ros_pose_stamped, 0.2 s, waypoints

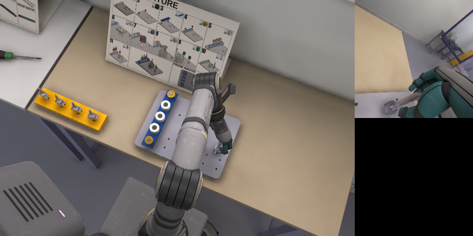R 373 -38 108, 0 -1 -100, -66 -75 1, 33, tips 12 17 105, 18 62 105, 3 62 105. Base. Camera 9 -63 1126, 34 16 -93, 44 -90 1
pose: {position: {x: 0.3734, y: -0.0382, z: 0.1080}, orientation: {x: 0.935, y: -0.355, z: 0.004, w: 0.005}}
gripper: {position: 0.0325}
thumb: {thumb_x: 0.0122, thumb_y: 0.0166, thumb_z: 0.1048}
index: {index_x: 0.0178, index_y: 0.0619, index_z: 0.1050}
middle: {middle_x: 0.0032, middle_y: 0.0616, middle_z: 0.1053}
base: {forward: 0.0000, left: 0.0000, turn_left: 0.000}

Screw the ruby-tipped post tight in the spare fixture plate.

pose: {position: {x: 0.3714, y: -0.0384, z: 0.1088}, orientation: {x: 0.988, y: -0.153, z: 0.002, w: 0.001}}
thumb: {thumb_x: 0.0123, thumb_y: 0.0159, thumb_z: 0.1048}
index: {index_x: 0.0176, index_y: 0.0623, index_z: 0.1055}
middle: {middle_x: 0.0032, middle_y: 0.0617, middle_z: 0.1052}
base: {forward: 0.0001, left: 0.0001, turn_left: 0.000}
